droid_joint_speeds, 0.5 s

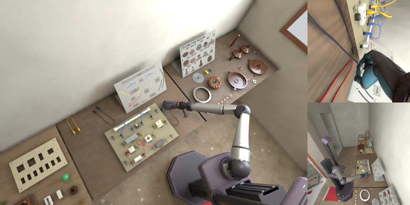R joints 32 88 59 86 -37 0 -111, 673 186 36, 76 11 -64, -14 99 0, 1, tips 17 35 106, 18 57 108, 6 44 67, -10 42 60, -22 41 54. Torso joints 731. Base. Camera 206 566 1323, 35 -20 -91, -31 -95 9

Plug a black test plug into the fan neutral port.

[0.00, 0.00, 0.00, 0.00, 0.00, 0.00, 0.00, 1.00, 0.000, 0.000, 0.000, 0.000, 0.000, 0.000, 0.000, 0.000, 0.000, 0.000, 0.000, 0.000, 0.000, 0.000, 0.000, 0.000, 0.000, 0.000, 0.000]
